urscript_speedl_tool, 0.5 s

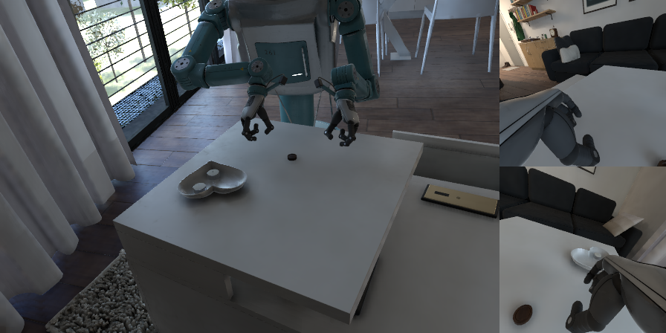R -29 558 1059, 25 92 -29, -73 -2 -68, 24, tips 17 20 107, 17 74 108, 6 44 75. L 190 572 1001, -48 84 -26, -46 1 89, 24, tips 16 -20 106, 17 -74 108, 6 -44 74. Camera 1157, -6 53 85, 99 12 0

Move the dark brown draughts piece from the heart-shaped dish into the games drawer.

speedl(in_tool([-0.157, 0.113, -0.106, -0.08, 0.51, 0.14]), a=5) # right
rq_move(190) # right
set_thumb([0.000, 0.000, 0.000]) # right
set_index([0.000, 0.000, 0.000]) # right
set_middle([0.000, 0.000, 0.000]) # right
speedl(in_tool([0.116, 0.132, 0.111, -0.10, -0.33, 0.16]), a=5) # left
rq_move(191) # left
set_thumb([0.000, 0.000, 0.000]) # left
set_index([0.000, 0.000, 0.000]) # left
set_middle([0.000, 0.000, 0.000]) # left
